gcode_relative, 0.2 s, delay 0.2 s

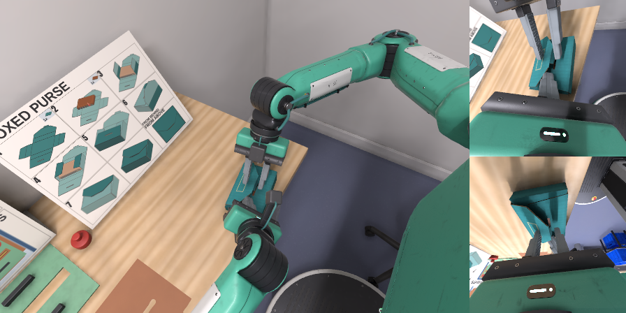R 435 -148 67, -5 47 -88, -98 -17 -3, 28. L 424 -98 50, 49 -63 -60, -85 -20 -49, 0. Base. Camera 275 134 645, 34 -46 -82, -85 -52 -6

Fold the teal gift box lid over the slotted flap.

T1 G91 G1 X0.2 Y0.3 Z0.7 A0.0 B0.0 C0.0 S27.1
T2 G91 G1 X-0.9 Y0.9 Z1.3 A0.0 B0.0 C0.0 S1.3
